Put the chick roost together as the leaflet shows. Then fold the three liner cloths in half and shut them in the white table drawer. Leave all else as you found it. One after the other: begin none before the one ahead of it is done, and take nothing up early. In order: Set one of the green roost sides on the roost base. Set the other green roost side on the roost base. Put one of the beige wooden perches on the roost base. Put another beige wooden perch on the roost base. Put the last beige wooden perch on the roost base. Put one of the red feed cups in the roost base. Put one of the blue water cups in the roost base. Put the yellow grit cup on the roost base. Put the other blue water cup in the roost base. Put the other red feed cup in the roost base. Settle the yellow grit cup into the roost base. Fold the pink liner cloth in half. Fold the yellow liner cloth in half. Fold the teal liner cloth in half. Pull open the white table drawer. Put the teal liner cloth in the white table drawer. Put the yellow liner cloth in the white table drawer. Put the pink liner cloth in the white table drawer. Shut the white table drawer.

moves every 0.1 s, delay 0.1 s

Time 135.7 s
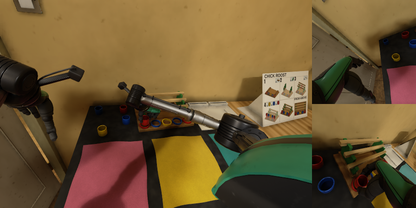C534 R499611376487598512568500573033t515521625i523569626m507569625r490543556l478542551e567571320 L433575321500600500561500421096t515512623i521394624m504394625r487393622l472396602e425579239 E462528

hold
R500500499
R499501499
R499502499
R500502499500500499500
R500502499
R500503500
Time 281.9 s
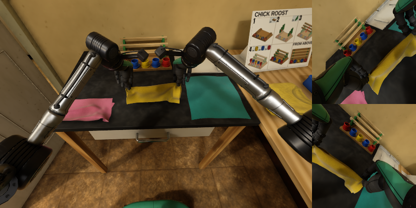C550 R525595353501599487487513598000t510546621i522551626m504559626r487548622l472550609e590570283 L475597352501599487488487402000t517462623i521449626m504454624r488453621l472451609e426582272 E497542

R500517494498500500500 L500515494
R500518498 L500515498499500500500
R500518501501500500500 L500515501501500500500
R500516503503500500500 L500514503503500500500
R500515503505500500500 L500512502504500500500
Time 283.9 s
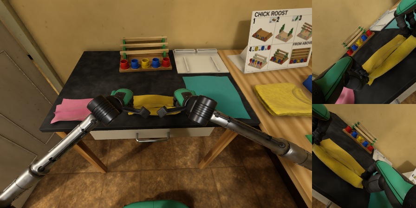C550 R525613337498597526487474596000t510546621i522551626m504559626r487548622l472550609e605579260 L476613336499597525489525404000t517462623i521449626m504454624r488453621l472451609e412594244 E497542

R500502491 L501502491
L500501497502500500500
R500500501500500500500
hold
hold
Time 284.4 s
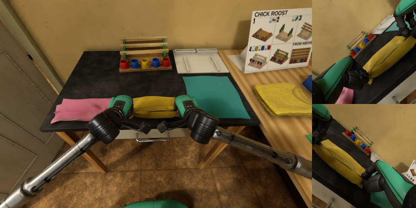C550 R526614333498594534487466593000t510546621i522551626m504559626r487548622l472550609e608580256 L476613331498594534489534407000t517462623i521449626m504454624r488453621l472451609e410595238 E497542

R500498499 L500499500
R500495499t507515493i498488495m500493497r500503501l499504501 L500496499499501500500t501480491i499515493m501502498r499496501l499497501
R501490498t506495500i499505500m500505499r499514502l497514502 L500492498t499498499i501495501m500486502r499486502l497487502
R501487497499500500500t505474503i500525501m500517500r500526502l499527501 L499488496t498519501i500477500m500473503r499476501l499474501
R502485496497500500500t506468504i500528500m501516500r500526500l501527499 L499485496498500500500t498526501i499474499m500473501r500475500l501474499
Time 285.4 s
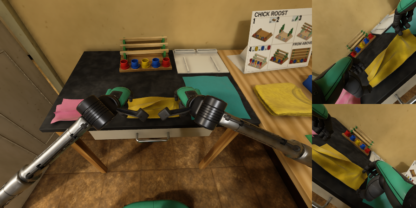C550 R526603333499597524487476596053t515513624i521582625m504580625r488579622l472582610e607577261 L475603331499597523488523403052t515488624i521420625m504421626r488422622l472419610e411593245 E497542

R500490530488500499500 L497490531487500500500t500499500
R500497533489500500500e483493525 L497497532488500500500e514487533
R500503530490500500500 L497503529491500499500
R500502518 L497504518495500499500
R500500506 L499501506
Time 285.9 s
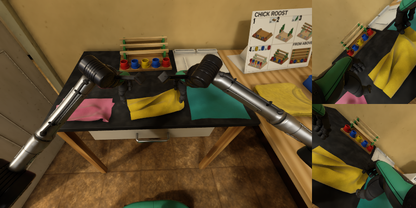C550 R526600346500600503487497599053t515513625i521580625m504581626r487581622l472583610e599574274 L473600345500600503488503401052t515487624i521419625m504420626r488419621l472417609e418587261 E497542

hold
hold
hold
hold
hold
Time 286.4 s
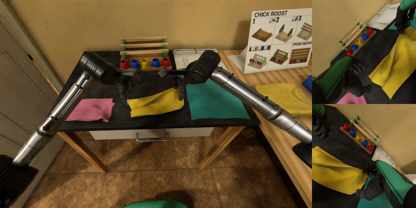C550 R526600348500600502487498599053t515513625i521580625m504581626r487581622l472583610e598574275 L473600347500600501488501401052t515487624i521419625m504420626r488419621l472417609e419587263 E497542

R501502495
R501504490
R502506485501500500500
R502508481
R502511480501500500500
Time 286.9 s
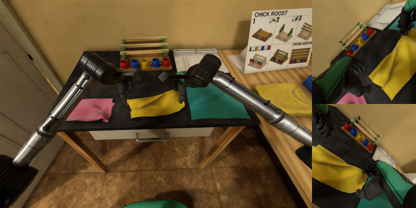C550 R527602345500600503487497599053t515513625i521580625m504581626r487581622l472583610e600575273 L473600346500600501488502401052t515487624i521419625m504420626r488419621l472417609e419587263 E497542

R502514480501500500500
R502515482
R501515483501500500500
R500512486
R500508489
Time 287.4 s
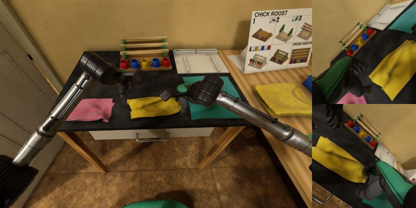C550 R528608335500600505487495599053t515513625i521580625m504581626r487581622l472583610e604577266 L473600346500600501488501401052t515487624i521419625m504420626r488419621l472417609e419587263 E497542

R500504494
hold
hold
R500500500
Ri500492500m500509500r500509500l502500500
Ri501493501m500513501r501512500l502510497
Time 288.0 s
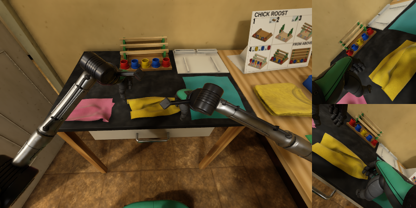C550 R528611332500600505487495599053t515513625i521580625m504581626r487581622l472583610e605577264 L473600346500600501488502401052t515487624i521419625m504420626r488419621l472417609e419587263 E497542

Ri500493501m500513501r501512500
Ri500493500m500513500r500510499l500508498
Ri500491500m500510499r500508500l500504499
Rr500506500l499503500
Ri500497499r500505500l499503499
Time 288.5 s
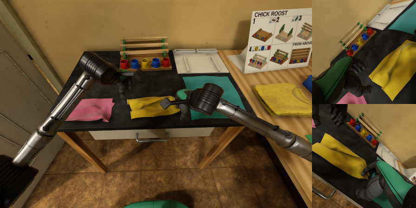C550 R528611332500600505487495599056t515513625i521568626m504600626r488598622l474593607e605577264 L473600346500600501488502401052t515487624i521419625m504420626r488419621l472417609e419587263 E497542

Rl499504498
Rl499506497
Rl499506498
Rl499506497
hold
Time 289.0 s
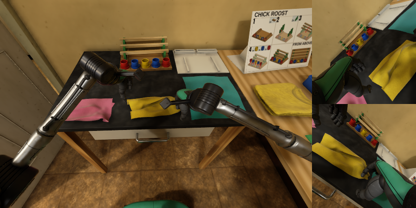C550 R528611332500600505487495599056t515513625i521565625m504603626r488603622l473599605e605577264 L473600346500600501488502401052t515487624i521419625m504420626r488419621l472417609e419587263 E497542

hold
R500490500
R501481500
R501476500499500499500
R500478500
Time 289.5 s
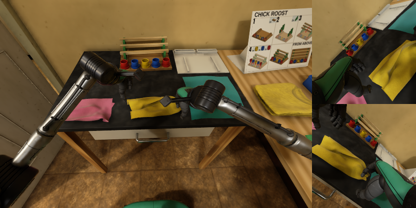C550 R528607332500600505487495599056t515513625i521565625m504603626r488603622l472602603e605576264 L473600346500600501488502401052t515487624i521419625m504420626r488419621l472417609e419587263 E497542

R499485500
hold
hold
hold
R501499507i500515501m500496500r500495500l500499501
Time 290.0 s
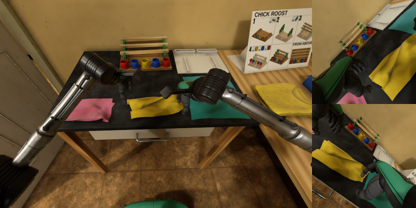C550 R528601332500600504487496599056t515513625i521565625m504603626r488603622l472602603e604575267 L473600346500600501488502401052t515487624i521419625m504420626r488419621l472417609e419587263 E497542

R503499514499500500500m500490500r500489500l500495503
R504498523i500512500m500489500r500488500l500493503e496495510
R505497530498500501500m500489500r500488500l500491504
R504497533m500488500r500488500l500492503
R504497533499500500500t500499500m500501500r500494500l500491502
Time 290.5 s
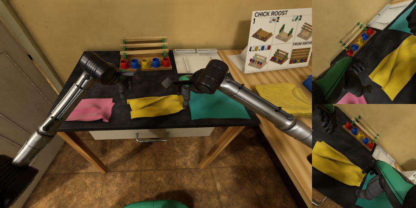C550 R529600341500600502487498599058t515513625i521580626m504591626r488590622l472595607e603574270 L473600346500600501488502401052t515487624i521419625m504420626r488419621l472417609e419587263 E497542

R503497527499500500500t500507499i500496500m500501500r500495500l500491501
R503497519t500500499i499500500m500497500l500497500
R502499510i500501500m500495500l500497500
Rt500497500i500502500m500495500l500499500
Rm500496500
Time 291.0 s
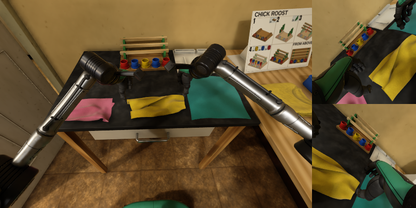C550 R531599353500600500487500599053t515514624i521579625m504584626r488581622l472584609e598572275 L473600346500600502488502401052t515487624i521419625m504420626r488419621l472417609e419587263 E497542

hold
R499501502 L500501503
R491506515504497500500 L502505516503500501500
R482512529507495500500 L504509530507500501500
R478516536509494500500 L505513538509500501500
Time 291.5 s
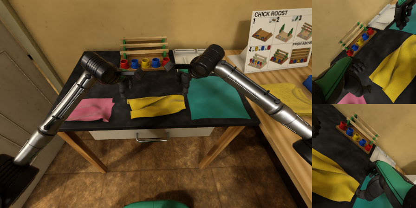C550 R530600355500600502486498599052t515513624i521580625m504581626r488581622l472583609e597573276 L473601349500600503488503401052t515487624i521419625m504420626r488419621l472417609e420587264 E497542

R479514536510494500500 L505513537509500501500
R487508523507496500500 L504508523
L502503508
R500500500
R501500499501500500500
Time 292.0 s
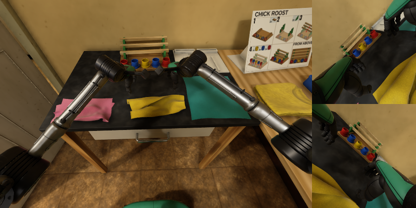C550 R522606369499599513478487597052t515513624i521580625m504581626r488581622l472583609e588575280 L475606363498599513488512402052t515487624i521419625m504420626r488419621l472417609e425586267 E497542

R500500500
L500501501
L500506500501500499500
L500513500
L499516499
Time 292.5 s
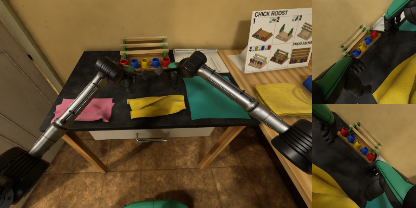C550 R522606369499599514478487597052t515513624i521580625m504581626r488581622l472583609e589575280 L475607363499599514488513402052t515487624i521419625m504420626r488419621l472417609e424587266 E497542

L500516499
L500513499
L500510499
L500509498
L500509498
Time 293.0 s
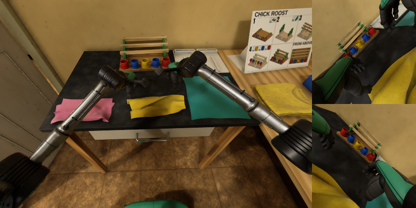C550 R522606369499599514478487597052t515513624i521580625m504581626r488581622l472583609e589575280 L475614363499599514488514402052t515487624i521419625m504420626r488419621l472417609e425589264 E497542

L500506498
L500503499
hold
L500502500500501500500
hold
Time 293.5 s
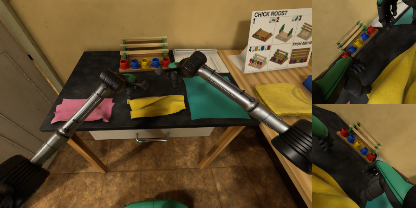C550 R522606369499599514478487597052t515513624i521580625m504581626r488581622l472583609e588575280 L475616362499599514488514402051t515486624i521419625m504420626r488419621l472417609e425589263 E497542

Lt500502501
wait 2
L499502501t501502500
L499501504
L499501508
L500501512
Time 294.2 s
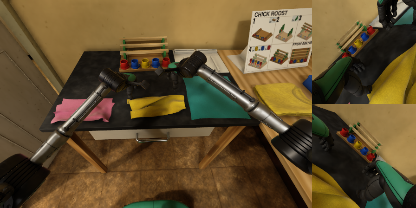C550 R522606369499599514478487597052t515513624i521580625m504581626r488581622l472583609e589575280 L475616363500599514487514402054t516489625i521419625m504420626r488419621l472417609e425589264 E497542

L500500515
L500500516t500496500
L499499516t499495500
L500499515
L500499516t499496500
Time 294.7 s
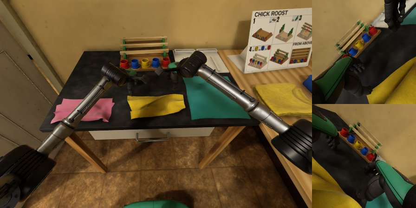C550 R522606369499599514478487597052t515513624i521580625m504581626r488581622l472583609e588575280 L475616371499599514487513402053t515488625i521419625m504420626r488419621l472417609e428587268 E497542

L500499515t500499500
L500499515
L500500515t500501500
L500501515
L500501515
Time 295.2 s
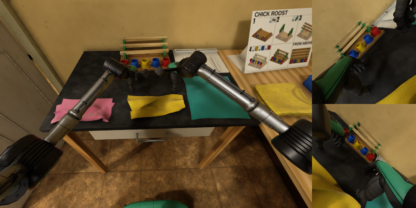C550 R522606369499599514478487597052t515513624i521580625m504581626r488581622l472583609e589575280 L475616379499599514487514402052t515486625i521419625m504420626r488419621l472417609e432583273 E497542

L499501515
L500501515
L500501514t500498500
L500500511
L499500507
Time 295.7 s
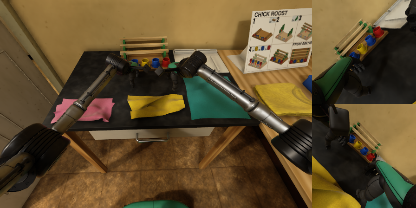C550 R522606369499599514478487597052t515513624i521580625m504581626r488581622l472583609e588575280 L475616386500599514487513402054t515489625i521419625m504420626r488419621l472417609e436579278 E497542

Lt500496500
hold
hold
L499494495499498500500t500499500i500501500m500501500r500504500l500504500
L499488490498496500500t501492499i500504500m500503499
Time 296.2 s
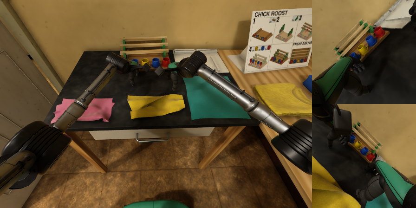C550 R522606369499599514478487597052t515513624i521580625m504581626r488581622l472583609e589575280 L475616387499599514487514402051t515486625i521419625m504420626r488419621l472418609e437578279 E497542

L499483481496496499500t501482497i500510499m500506499
L499482474495496499500t502472493i499515497m500509498
L500487467495498500500t500502500i500501500m500501500
L501494463496499500500t499514503i500494501m500498501
L502497461496500500500
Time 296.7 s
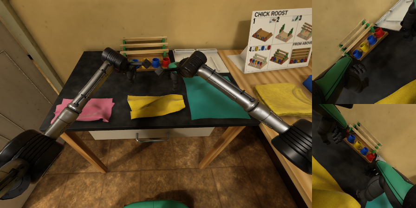C550 R522606369499599514478487597052t515513624i521580625m504581626r488581622l472583609e589575280 L475609375500600508493508401027t516470622i521429624m504426624r488423621l472421609e433581275 E497542

L501498461496500500500
L502501462496500500500
L502505464
L502508471498501500500
L502509479
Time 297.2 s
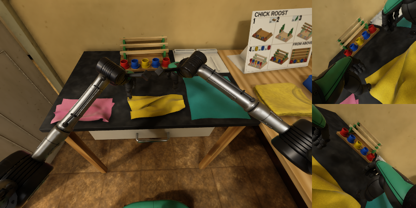C550 R522606369499599514478487597052t515513624i521580625m504581626r488581622l472583609e589575280 L476610355500600503494503400043t515482625i521424625m504424625r488423621l472421609e426588265 E497542

L502506489
L501503496499500500500e497499500
hold
hold
hold
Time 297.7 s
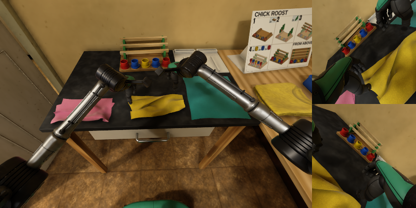C550 R522606369499599514478487597052t515513624i521580625m504581626r488581622l472583609e589575280 L476612351500600502493502400043t515482625i521424625m504424625r488423621l472421609e424590262 E497542

L501503500
L501508500
L501511500
L500511500499500500500
L500511501
L500511501
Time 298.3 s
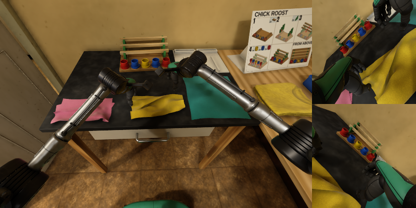C550 R522606369499599514478487597052t515513624i521580625m504581626r488581622l472583609e589575280 L476616352500600502493502400043t515482625i521424625m504424625r488423621l472421609e424590261 E497542

L500508500
L500507499
L500506500
L500504500t501500500
hold
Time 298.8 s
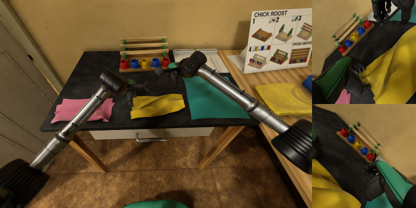C550 R522606369499599514478486597052t515513624i521580625m504581626r488581622l472583609e588575281 L477617352500600501493501400044t514483624i521424625m504424625r488423621l472421609e425591262 E497542

hold
L499503499
Lt502500500
Lt502500500
L500503500
Lt501498500i500502500m500502500r500502500l500503500
Lt501492500i500507500m500508500r500508500l500509500
Li500509500m500508500r500508500l500505500
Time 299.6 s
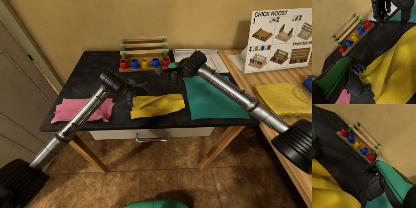C550 R522606369499599514478486597052t515513624i521580625m504581626r488581622l472583609e589575280 L477617352500600501493501400043t515483624i521425625m504425625r488424622l472423609e425591261 E497542

Lt501489498i500504499m500502499r500505500l500504500
Lt502476494i500509498m500504498r500503500l500503500
Lt504466490i500513497m500506498r500503500l500504500
Lt503475492
Lt501486495i499510497m500507499r500504500l500504500
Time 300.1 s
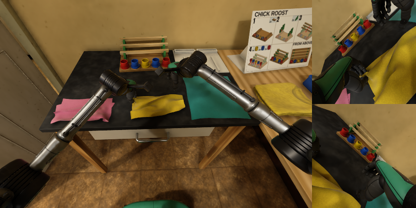C550 R522606369499599514478487597052t515513624i521580625m504581626r488581622l472583609e589575280 L477618352500600501493501400004t517455618i521438623m504434624r488433622l472431609e425591261 E497542

Lt500494498i499509497m500506499r500505500l500505500
Lt500496500i500508498r500505500l500505500
Lt500500501i500506499m500502500r500504500l501504500
Lt500501502m500501501r500504500l501503500
Lt501492497i500511497m500504500l500503500
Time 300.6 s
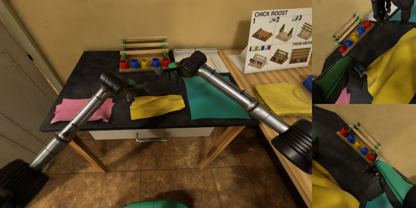C550 R522606369499599514478487597052t515513624i521580625m504581626r488581622l472583609e589575280 L477618352500600502493502400000t517453619i521439624m504440623r488439622l472438609e425591261 E497542

Lt501488495i500513496m500505499r500502500
L500503499t501487494i499513496m500506498r500502500l500503500
L500503499t501487494i499514495r500502500
Lr500502500l500502500
Lt501486494i499515495m501505499r500502500l500502500
hold
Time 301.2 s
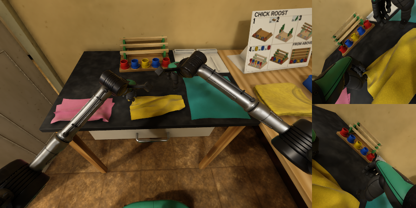C550 R522606369499599514478487597052t515513624i521580625m504581626r488581622l472583609e589575280 L477617352500600502493502400000t517453620i521440625m504444624r488444622l472443609e425591261 E497542

Lt501486493r500502500
Lt501485493i499516495m500505498l500501500
Ll500501500
L499503499t501484492m500506498r500501500
Lt502483492i500517494r500502500l500502500
hold
Lm501506498
L500503499t501483491i498518493m501505498l500501500
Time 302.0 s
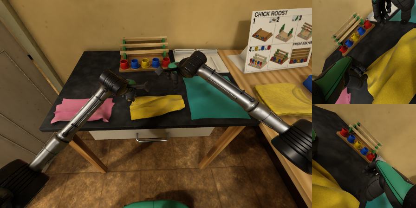C550 R522606369499599514478487597052t515513624i521580625m504581626r488581622l472583609e589575280 L476617352500600502493502400000t518453620i522440626m504447624r488448622l472446609e425591261 E497542

Lr500501500
Lt501482491
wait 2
R502499501499500500500 L500499502
R504498503498500500500 L500495505
R506497505497500500500 L500488510499500500500
R507495506496500500500 L500483514
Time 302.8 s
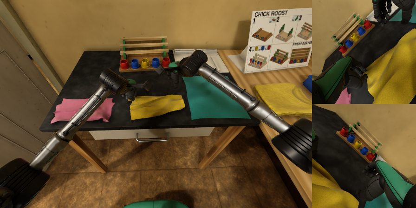C550 R522605369499599512478488597052t515513624i521580625m504581626r488581622l472583609e589575281 L477616353500600501493501400000t517453621i521440626m504447624r488449622l472446609e425590262 E497542

R509494506496500500500 L500483519
R509494506496500500500 L499487523
R510494506496500499500 L498490525l500501500
R509494505496500499500 L498491525
R507496506496500500500 L499490525
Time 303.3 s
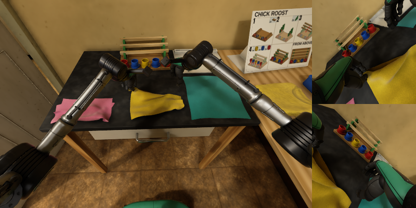C550 R527603372500600505478495597052t515513624i521580625m504581626r488581622l472583609e588572283 L476610363500600500493500400000t517453621i521440626m504447624r488449622l472447609e429585270 E497542

R504496508 L499490525
R502497510e496492507 L499494526
R500497511 L498500526
R499497511 L499504526
R499498510 L498505525
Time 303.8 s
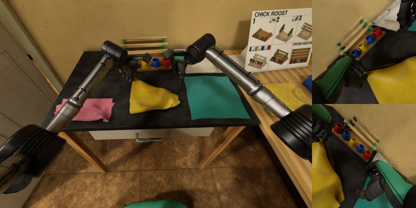C550 R529601376500600502478498598052t515513624i521580625m504581626r488581622l472583609e586568286 L475607376500600500493500400000t517453621i521440626m504447624r488449622l472447609e435578278 E497542

R500498510500500500500 L499504522
R500498507 L499503516
R500499504 L499502509
hold
hold
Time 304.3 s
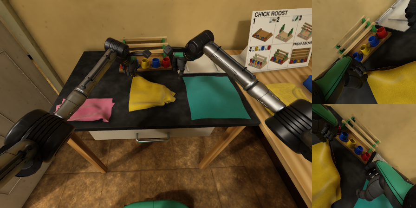C550 R529601381500600501478499597052t515513624i521580625m504581626r488581622l472583609e583567288 L475609386500600500493500400000t517453621i521440626m504447624r488449622l472447609e440572284 E497542

hold
hold
R498501493498502500500t500499501i500502500m500501500r500502500l500501500 L500500500500501498500
R495502484495505499500t500493501i500507500m500507500r500507500l500507500 L499501500499503495500
R492503474492508499500t500488500i500513500m500512500r500512500l501508499 L498502500499504491500
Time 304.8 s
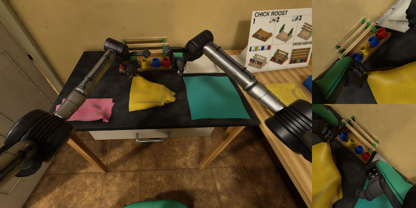C550 R528601379500600500480500598054t515512625i521581625m504581626r488582622l472584609e583567288 L475609386502600500492501400000t517453621i521440626m504447624r488449622l472447609e440572284 E497542

R489504468490511499500t500487500i500513500m500513500r500513500l501508498 L498502500498505488500
R489506464489512499500l500507497 L498503500498505487500
R489507464489512499500 L498503501498505487500
R490509469490511499500 L498503500499505489500
R492512475492508499500 L499501500499504492500
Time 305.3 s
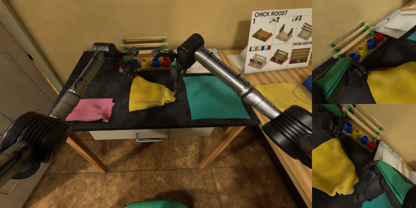C550 R523604362499599483499517599082t515498625i521595626m504595626r488596622l473595607e583570286 L475611386522597496483500401000t517453621i521440626m504447624r488449622l472447609e438573283 E497542

R495516484495504499500
R497519492
R498517495
R497513494
R496507491
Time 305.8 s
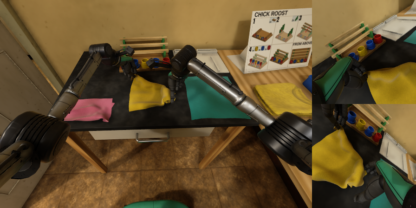C550 R521612355499597477504523597082t515498625i521595626m504595626r488596622l472595607e581574284 L475611386527596495481500402000t517453621i521440626m504447624r488449622l472447609e438572283 E497542

R495502489
R495500488
R495500488
R496500490e503500499
R497499493
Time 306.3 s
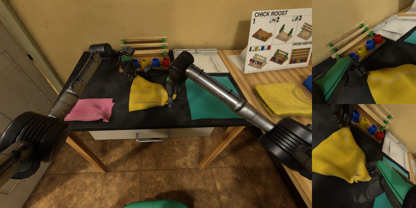C550 R518613350499597478504522597083t515498625i521595626m504595626r488596622l472595607e582576282 L475611386527596495481500402000t517453621i521440626m504447624r488449622l472447609e438572283 E497542

R498499496
hold
hold
hold
R500501503501502500500t500504500i500495500m500495500r500495500l500494502
R501502506502503500500t500509500i500489500m500489500r500489500l500488502
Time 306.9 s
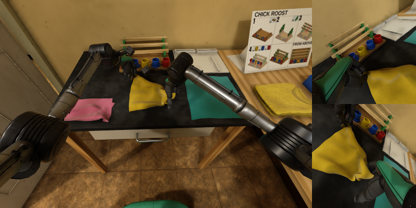C550 R518613348499597477505523597082t515498625i521595626m504595626r488596622l473595607e583576282 L475611386527596495481500402000t517453621i521440626m504447624r488449622l472447609e438572283 E497542

R501502507502503500500t500510500i500489500m500489500r500488500l500487501
R501501507502503500500t500509500i500489500m500488500r500488500l500490500
R501501508502503500500t500509500i500489500m500488500r500488500l500490500
R501502508502502500500t500509500i500488500m500487500r500488500l500495500
R501502507503502500500t500509500i500489500m500494500r500490500l500496500
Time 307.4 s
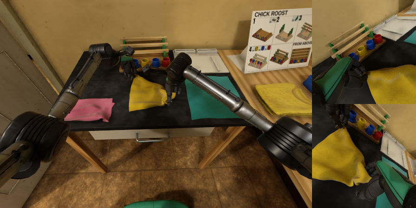C550 R518614352498598481510519598050t515512625i521577626m504577626r488577622l473575610e581576283 L475611386527596495481500402000t517453621i521440626m504447624r488449622l472447609e438572283 E497542

R500502506503502500500t500510500i500494500m500494500r500495500l500496500
R500502503504502500500t500502499m500497499r500495500l500494500
R499502501506501500500t501511497i500492498m500493498r500492500l500491500
R500502500507500499500t500504500i500499500m500499500r500499500l500500499
R500501500507500499500t500507499i500497499m500499500r500497500l500498500
